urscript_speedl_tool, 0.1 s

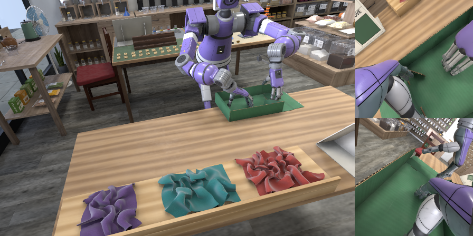R 291 643 1013, 3 100 0, 98 -3 21, 96, tips 16 -11 122, 21 106 124, 4 107 125, -12 107 121. L 453 586 1051, -8 91 41, -18 -41 89, 96, tips 15 13 123, 21 -105 124, 4 -106 126, -13 -107 122. Base. Camera 658, -4 57 82, 100 7 0

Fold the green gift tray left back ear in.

speedl(in_tool([0.000, 0.000, 0.000, 0.00, 0.00, 0.00]), a=5) # right
rq_move(23) # right
set_thumb([0.000, 0.000, 0.000]) # right
set_index([0.000, 0.000, 0.000]) # right
set_middle([0.000, 0.000, 0.000]) # right
set_ring([0.000, 0.000, 0.000]) # right
speedl(in_tool([-0.054, 0.033, -0.061, 0.27, -0.02, -0.01]), a=5) # left
rq_move(0) # left
set_thumb([0.000, 0.000, 0.000]) # left
set_index([0.000, 0.000, 0.000]) # left
set_middle([0.000, 0.000, 0.000]) # left
set_ring([0.000, 0.000, 0.000]) # left
set_base([0.000, 0.000, 0.00])
